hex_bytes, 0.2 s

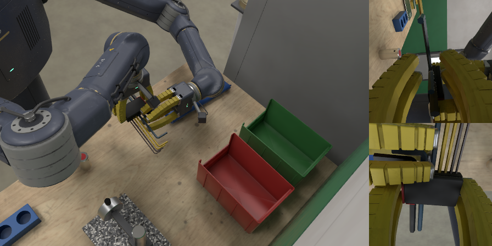R -97 857 574, 0 100 0, -79 0 -61, 72. L -58 856 534, -79 0 -61, 0 -100 0, 27. Camera 1929, 5 85 53, 100 -6 0

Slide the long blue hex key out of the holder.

80180080080080080070180180080080580E802FFB
